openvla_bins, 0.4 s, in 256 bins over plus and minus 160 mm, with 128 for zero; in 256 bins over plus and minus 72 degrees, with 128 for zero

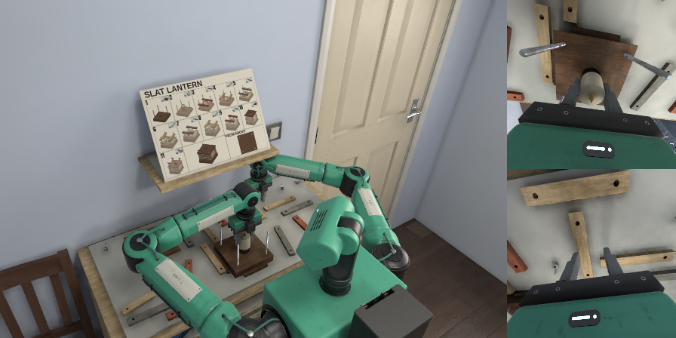R 16 135 1701, -3 82 58, 81 -31 49, 47. L -33 256 1455, -4 81 58, 85 -28 45, 43. Base. Camera 1139, 4 -81 -58

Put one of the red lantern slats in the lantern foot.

60 139 108 128 127 127 115 126 134 130 128 128 128 77 128 128 128
